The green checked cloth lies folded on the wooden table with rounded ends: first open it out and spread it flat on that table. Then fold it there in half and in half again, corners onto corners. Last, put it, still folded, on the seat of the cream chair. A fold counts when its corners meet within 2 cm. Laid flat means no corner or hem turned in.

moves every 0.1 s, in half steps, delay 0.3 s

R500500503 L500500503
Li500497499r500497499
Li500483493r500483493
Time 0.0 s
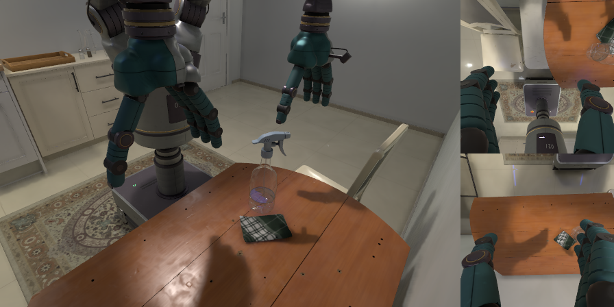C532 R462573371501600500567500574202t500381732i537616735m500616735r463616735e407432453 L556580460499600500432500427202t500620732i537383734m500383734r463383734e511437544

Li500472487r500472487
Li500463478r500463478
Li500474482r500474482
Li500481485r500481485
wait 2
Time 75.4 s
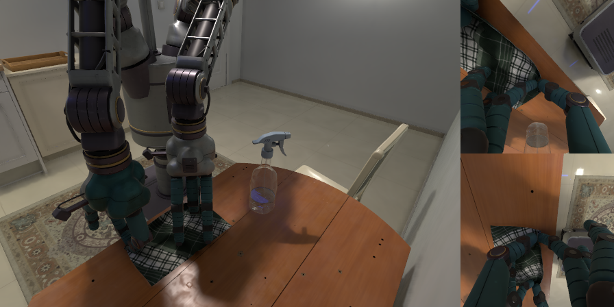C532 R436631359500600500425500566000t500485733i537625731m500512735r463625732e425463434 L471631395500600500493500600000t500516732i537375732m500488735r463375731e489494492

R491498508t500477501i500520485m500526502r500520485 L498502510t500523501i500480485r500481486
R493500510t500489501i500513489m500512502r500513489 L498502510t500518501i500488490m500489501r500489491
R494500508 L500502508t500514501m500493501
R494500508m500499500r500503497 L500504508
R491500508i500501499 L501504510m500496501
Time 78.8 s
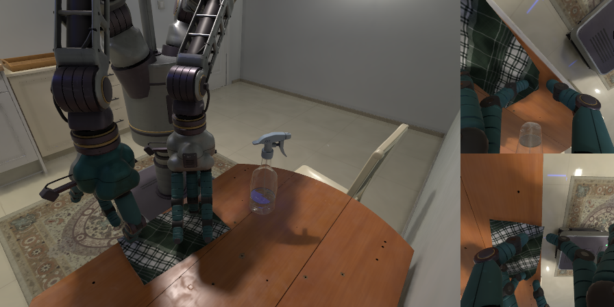C532 R430623362500600500425500566044t500463732i537664706m500535734r463664706e421455438 L471628399500600500495500600045t500538732i537339710m500465734r463338708e491488495

R517498469497508500500 L519486490501578499500
R519496471497506500500 L521490490500584500500
R520498472497506500500 L520492489500586500500
R520498475499506499500 L519494488499584499500
R520502480499506499500 L516496482499584499500
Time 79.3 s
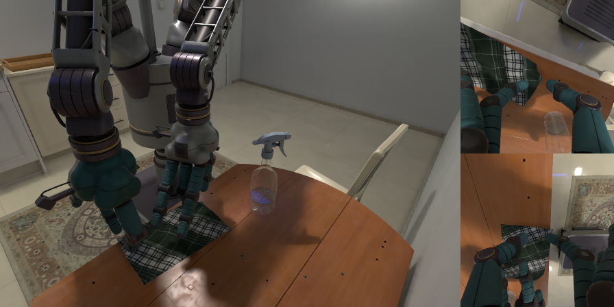C532 R435622354500600500428500569044t500463732i537664706m500535734r463664707e424459436 L475623397499600500556500583044t500538732i537339710m500465734r463338708e497491496

R520502486499506499500 L516500482499584499500
R520504489497506500500 L516504479499584499500
R518506493 L516506476499582499500
R521506496500504500500 L513508473499582499500e487554484
R521508499500504500500 L512510469497584497500
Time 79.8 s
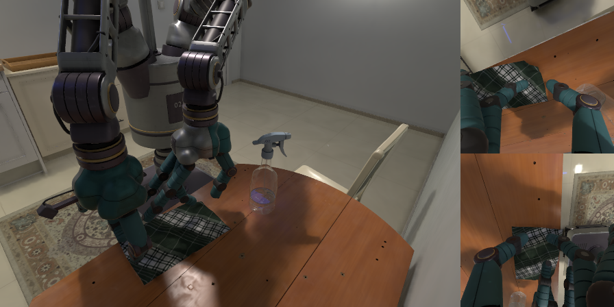C532 R440622349500600500432500573044t500463732i537664706m500535734r463664707e427464434 L479622392499600501598501522044t500538732i537339710m500465734r463338708e499498495

R521508502499506499500 L512512469497584497500
R520512503 L510514470497578497500
R517516503499504499500e507518493 L512518475497570497500
R511528503500502500500e506526489 L506530483496546499500
R506536503e504532485 L503540494496520499500
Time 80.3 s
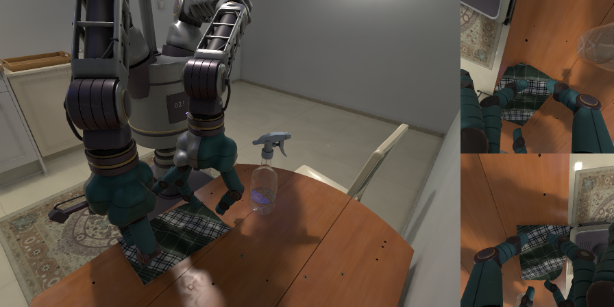C532 R445625349500600500435500576044t500463732i537664706m500535734r463664706e430467434 L482625384499600501587501451044t500538732i537339710m500465734r463338708e494511491

R500532503 L500534500
R499520501 L500520503
R499506501 L500506503
hold
Rt500499500 L500506503500500500500
